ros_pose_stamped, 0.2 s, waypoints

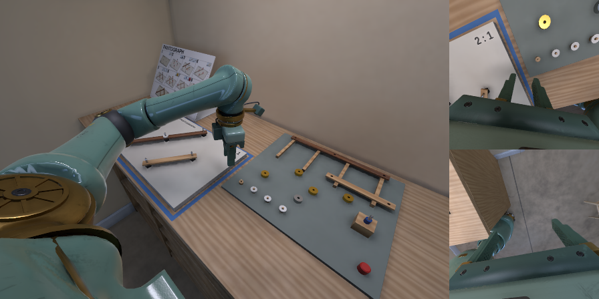R 381 -469 1098, 0 0 -100, 0 -100 0, 110. L 463 328 950, 0 0 -100, -55 -83 0, 34. Base. Camera 159 59 1310, 56 53 -63, 69 -73 0
right_pose: {position: {x: 0.3807, y: -0.4693, z: 1.0980}, orientation: {x: 1.000, y: 0.000, z: 0.000, w: 0.001}}
right_gripper: {position: 0.1100}
left_pose: {position: {x: 0.4634, y: 0.3278, z: 0.9495}, orientation: {x: -0.957, y: 0.289, z: 0.001, w: 0.002}}
left_gripper: {position: 0.0342}
base: {forward: 0.0000, left: 0.0000, turn_left: 0.000}

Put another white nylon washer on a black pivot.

right_pose: {position: {x: 0.3806, y: -0.4697, z: 1.0979}, orientation: {x: 1.000, y: 0.000, z: 0.001, w: 0.000}}
left_pose: {position: {x: 0.4732, y: 0.2347, z: 0.9334}, orientation: {x: -0.957, y: 0.290, z: -0.002, w: -0.004}}
